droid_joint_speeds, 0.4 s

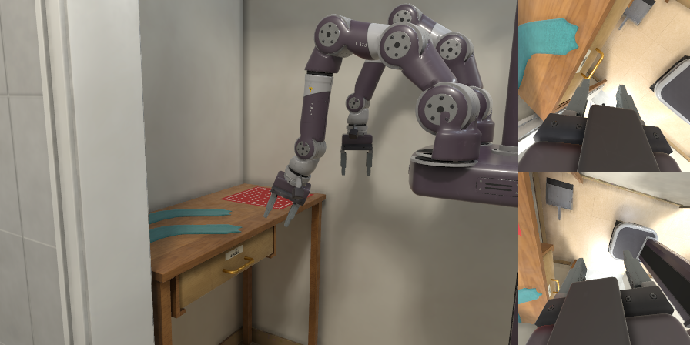R joints 1 20 24 113 -2 23 67, 384 -197 957, -2 -1 -100, -92 -40 2, 70. L joints -5 37 29 108 0 -19 -61, 479 154 873, 44 -4 -90, -83 -41 -39, 51. Torso joints 755. Base. Camera -79 1127 1203, 53 -83 -18, -84 -54 0

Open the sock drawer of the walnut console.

[-0.14, 0.27, 0.00, -0.26, 0.01, 0.00, 0.74, 0.32, 0.12, 0.54, 0.15, -0.44, 0.00, -0.55, -0.74, 0.54, 0.000, 0.000, 0.000, 0.000]
